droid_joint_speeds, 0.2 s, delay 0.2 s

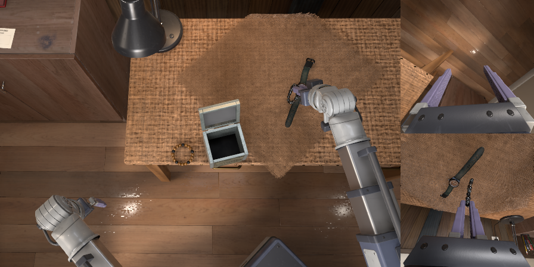R joints 32 75 79 0 -59 1, 626 -527 133, 44 -28 -86, 54 84 0, 9. L joints 0 155 187 0 -90 0, 793 170 99, 0 0 -100, 0 100 0, 80. Torso joints 598. Camera 547 -47 1090, 19 -17 -97, -70 -71 -1

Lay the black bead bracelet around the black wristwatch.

[0.02, 0.015, 0.015, -0.04, 0.04, 0.03, 0.90, 0.00, 0.000, 0.000, 0.00, 0.00, 0.00, 0.00, 0.000]
